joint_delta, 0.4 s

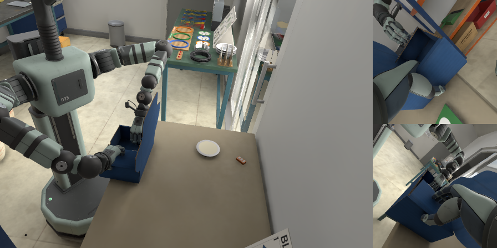R joints 116 27 33 84 -21 -62 -95, 472 -73 909, -13 30 -94, -38 86 33, 48, tips 13 11 105, 17 70 106, 4 73 105, -10 75 103. L joints 112 57 56 133 33 8 -83, 385 119 833, 1 -2 -100, -48 88 -2, 18, tips 13 -23 105, 17 -55 104, 3 -53 104, -10 -50 102. Torso joints 655. Base. Camera 1037 -448 1628, -44 65 -62, 78 61 9

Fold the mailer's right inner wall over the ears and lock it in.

R492483499480499484493507t500498499i500503500m500499500r500497500 L492494494494502504496485t500492498i500502500m500500500r500500500 B500500500
